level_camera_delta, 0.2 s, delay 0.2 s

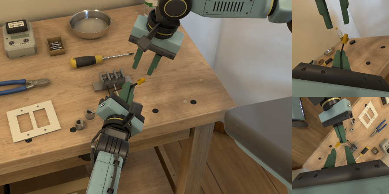R 7 606 713, -28 96 7, -93 -29 24, 28. L -32 684 717, 15 0 99, 71 70 -11, 3. Camera 813, 1 71 71, 100 -2 0

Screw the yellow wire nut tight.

R501500491525432509500 L504499493495500466497
